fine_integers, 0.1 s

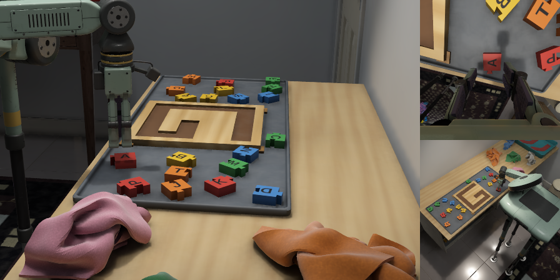R 499 -229 73, 0 0 -100, 29 -96 0, 54. Base. Camera 826 -1457 517, -11 93 -34, 99 12 1
49916,-22851,7331,-31067,-4600,35,5372,0,0,0

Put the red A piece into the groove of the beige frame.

50048,-22801,7131,-31063,-4610,35,5373,-7,3,0
